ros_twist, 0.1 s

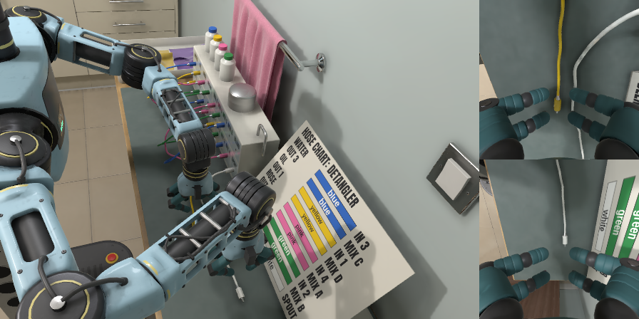R 417 -384 910, 0 0 -100, 100 0 0, 24, tips 19 -20 109, 19 20 109, -19 20 109, -19 -20 109. L 390 -153 831, 0 3 -100, 99 -12 0, 23, tips 19 20 109, 19 -19 109, -19 -20 109, -19 20 109. Base. Camera 224 -723 1590, 31 65 -69, 93 -34 10

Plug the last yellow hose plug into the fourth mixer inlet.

right_twist: {linear: {x: 0.000, y: 0.000, z: 0.000}, angular: {x: 0.00, y: 0.00, z: 0.00}}
right_gripper: {position: 0.024}
right_thumb: {thumb_x: 0.000, thumb_y: 0.000, thumb_z: 0.000}
right_index: {index_x: 0.000, index_y: 0.000, index_z: 0.000}
right_middle: {middle_x: 0.000, middle_y: 0.000, middle_z: 0.000}
right_ring: {ring_x: 0.000, ring_y: 0.000, ring_z: 0.000}
left_twist: {linear: {x: -0.006, y: -0.015, z: -0.018}, angular: {x: 0.01, y: 0.02, z: -0.09}}
left_gripper: {position: 0.023}
left_thumb: {thumb_x: 0.000, thumb_y: 0.000, thumb_z: 0.000}
left_index: {index_x: 0.000, index_y: 0.000, index_z: 0.000}
left_middle: {middle_x: 0.000, middle_y: 0.000, middle_z: 0.000}
left_ring: {ring_x: 0.000, ring_y: 0.000, ring_z: 0.000}
cmd_vel: {linear: {x: 0.000, y: 0.000}, angular: {z: 0.00}}
